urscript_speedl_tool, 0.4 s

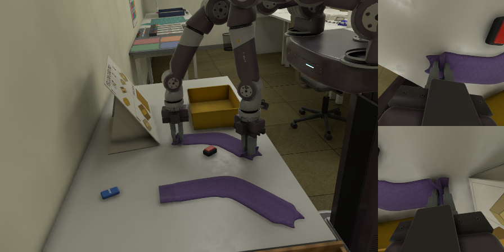R -87 541 989, 0 100 0, -100 0 -1, 16. L 157 541 863, -1 100 0, -57 0 82, 14. Base. Camera 556, -4 45 89, 100 8 0

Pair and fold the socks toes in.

speedl(in_tool([0.001, -0.009, 0.000, 0.00, -0.02, 0.00]), a=5) # right
rq_move(232) # right
speedl(in_tool([0.000, 0.010, 0.001, 0.00, 0.00, 0.00]), a=5) # left
rq_move(234) # left
set_base([0.000, 0.000, 0.000])
